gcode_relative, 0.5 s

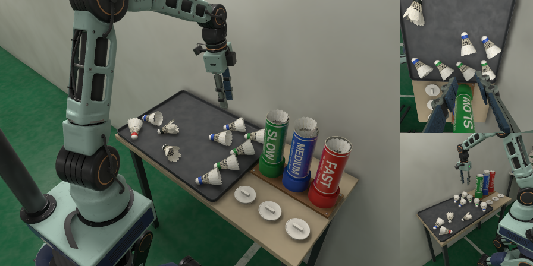R 532 -70 238, 4 -14 -99, 98 19 1, 40. Camera -214 -517 845, 60 46 -66, 56 -82 -6

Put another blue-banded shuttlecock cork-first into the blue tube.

G91 G1 X7.9 Y58.9 Z-84.9 A16.2 B3.5 C-0.5 S40.2
